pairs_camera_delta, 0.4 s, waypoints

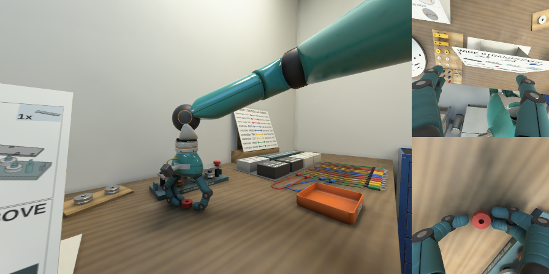R -49 186 365, 0 100 4, -90 -2 44, 36, tips 0 -27 130, 12 26 131, -12 26 131. L -464 -176 1, 0 100 4, 75 -2 66, 126, tips 0 75 145, 12 -74 147, -12 -74 147. Base. Head -41 2. Camera 201, 0 -100 -4

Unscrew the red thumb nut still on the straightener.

R: position x=+6 y=-79 z=+11 rotation rx=+0.1 ry=+5.2 rz=+0.3 grip=+1 thumb thumb_x=+0 thumb_y=-1 thumb_z=+0 index index_x=+0 index_y=+0 index_z=+0 middle middle_x=+0 middle_y=+0 middle_z=+0 | base forward=+0 left=+0 turn_left=+0.0 | head pan=+0.1 tilt=+0.0
